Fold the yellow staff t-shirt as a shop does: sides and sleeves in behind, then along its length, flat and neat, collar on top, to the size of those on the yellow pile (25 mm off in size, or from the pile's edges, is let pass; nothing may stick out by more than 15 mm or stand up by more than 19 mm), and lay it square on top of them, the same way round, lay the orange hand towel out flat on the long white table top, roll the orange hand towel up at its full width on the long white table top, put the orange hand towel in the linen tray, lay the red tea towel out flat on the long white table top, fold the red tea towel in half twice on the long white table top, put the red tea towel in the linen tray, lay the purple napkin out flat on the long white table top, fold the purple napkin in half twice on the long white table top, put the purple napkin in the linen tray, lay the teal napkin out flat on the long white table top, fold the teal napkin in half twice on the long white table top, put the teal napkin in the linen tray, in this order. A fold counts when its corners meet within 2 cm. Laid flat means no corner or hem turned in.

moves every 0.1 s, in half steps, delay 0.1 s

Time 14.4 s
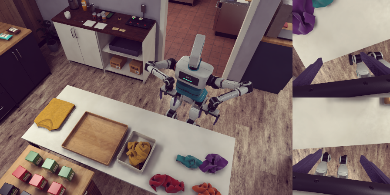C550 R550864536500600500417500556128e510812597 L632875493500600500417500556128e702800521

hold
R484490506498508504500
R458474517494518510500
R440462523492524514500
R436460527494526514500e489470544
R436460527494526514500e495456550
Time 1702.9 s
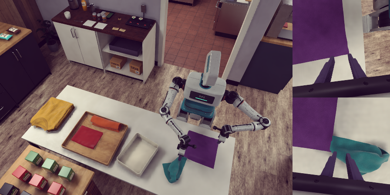C550 R574922427495599487464486408031e541856501 L666915468507598518536481591045e735846466

hold
R500500500
L500500500500500500497
hold
hold
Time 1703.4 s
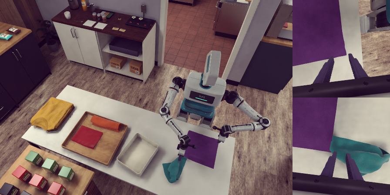C550 R574922426495599486464486408031e541856501 L666916469507598519536480591049e735846466

L500500500500500500507
hold
hold
R502500502 L500500502
hold
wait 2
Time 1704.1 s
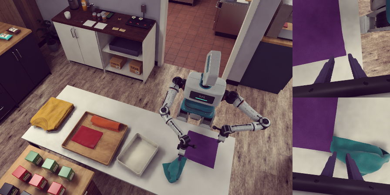C550 R574922427495599487464486408031e541856501 L666916469507598519536480591046e735846466

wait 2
R500508498502500498500
R500516498506500498500
R500518498508500498500
R498516498508500498500
R500516498506500496500
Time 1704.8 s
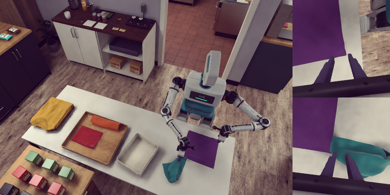C550 R574926426497600492464491407031e545856500 L666916469507598519536480591046e735846466

R500516498506500496500
R500514498504500498500
R500510500504500500500
R500508500
R500508500502500500500
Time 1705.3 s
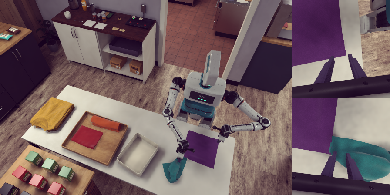C550 R574929426499600496464496407031e548857498 L666916469507598519536480591046e735846466

R498508500502500498500
R500508500502500498500
hold
hold
hold
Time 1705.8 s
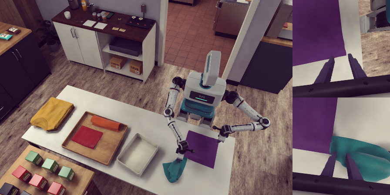C550 R574930426500600497464497407031e550857498 L666916469507598519536480591046e735846466

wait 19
R500498500
R500488500
R500476500
R500470502e492478498
R500468502e492478498
R500468502
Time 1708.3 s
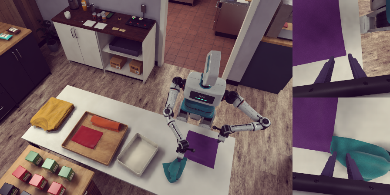C550 R574925426500600497463497407031e548853498 L666915469507598519536480591046e735845466

R502472506502500500505
R512478526
R523486548
R525490558
R525492560502500498507
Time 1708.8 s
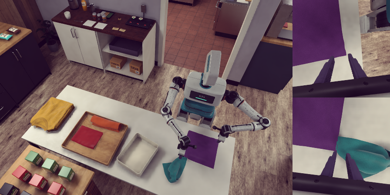C550 R577919433499600497464497407036e541854501 L666916469507598519536480591046e735846466

R527490560504500498500
R527488560
R527490560
R527490556e484502510
R517494534e492496504
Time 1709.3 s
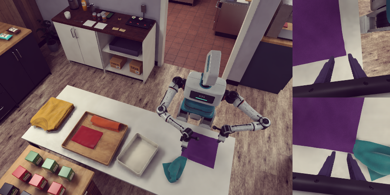C550 R584916449500600498463498407039e534857505 L666916469507598519536480591046e735845466

R504498512504500500505e498498500
hold
hold
hold
R500500500500500500505
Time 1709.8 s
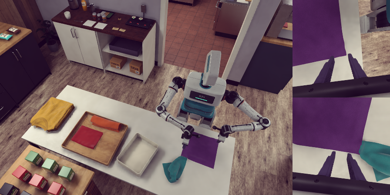C550 R586915452500600500463500407044e534856505 L666916469507598519536480591046e735846466

R500500498500500500497
hold
R500500500
R500500500500500500507
hold
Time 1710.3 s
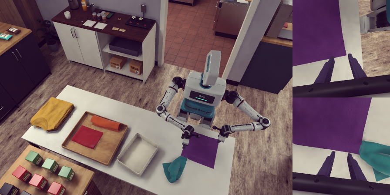C550 R586915452500600500463500407041e534856505 L666916469507598519536480591046e735846466

hold
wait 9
R512502526502500498504
R525504552506500498500
R529504562508500498500
R531504561508500496500
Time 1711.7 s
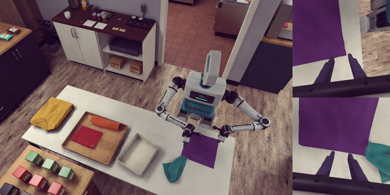C550 R590916461502600503463503407045e533859507 L666916469507598519536480591046e735846466

R531504561508500496500
R531504561508500498500e498510504
R531504561508500498500e496492500
R531504559508500498500e496490500
R531504561508500496500e500502502
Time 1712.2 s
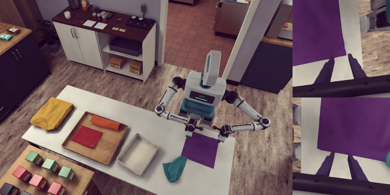C550 R598917478504600509463510407045e532860508 L666915469507598519536480591046e735845466

R531504561508500496504
R529504562508500496500
R527504558508500498500
R517502536506500498500
hold
